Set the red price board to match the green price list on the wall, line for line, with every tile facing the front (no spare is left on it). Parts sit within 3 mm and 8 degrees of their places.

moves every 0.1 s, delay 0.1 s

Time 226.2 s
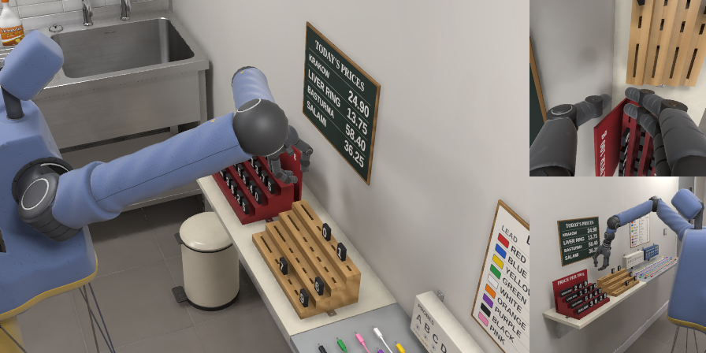C535 R527807687540590516417543466022t500477677i515521678m485522678e496699566

R519498452499500501500e494515448
R519498452e492515449
R519498452e491516451
R518501453499500500500e491519453
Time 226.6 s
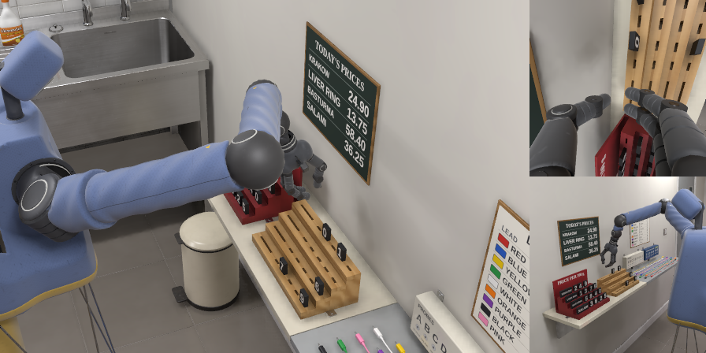C535 R536807666539591516416542465022t500477677i515521678m485522678e493705545

R518507457e492521458
R516514463e493521465
R511517477e497517478
R505517490e501513490
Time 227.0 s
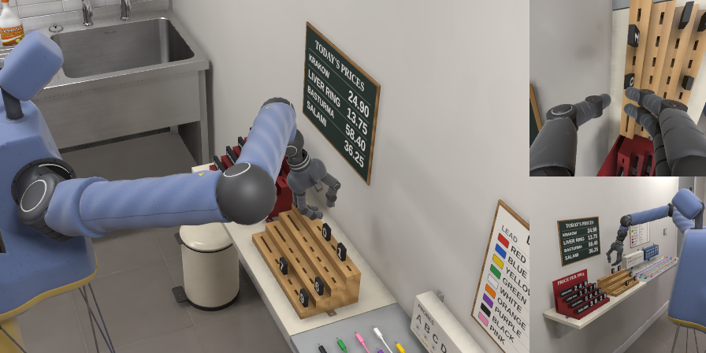C535 R543812649538591516416541465022t500477677i515521678m485522678e490712531

R500510499
hold
R498498500500500500500
R499498500
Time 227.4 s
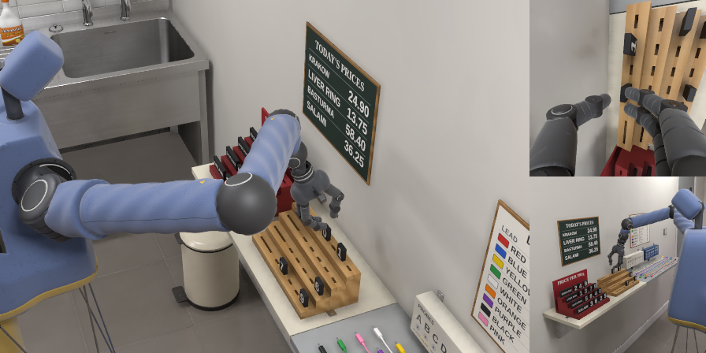C535 R544816648539591515416542465022t500477677i515521678m485522678e490714530

R499500500
R499505501
R500510501500499500500
R500514501
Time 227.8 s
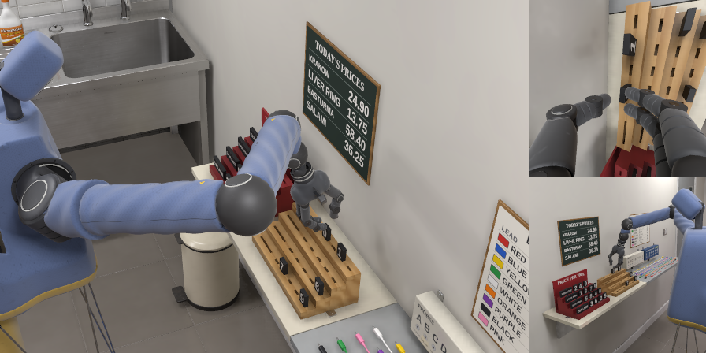C535 R544817647538591516416541465022t500477677i515521678m485522678e491715530

R499516500
R498515500
R499512500
R499506501
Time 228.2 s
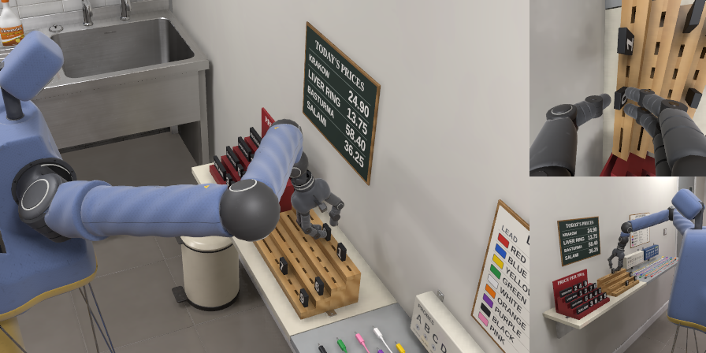C535 R545824647538591516416541464022t500477677i515521678m485522678e492719531

hold
hold
R498498500
hold
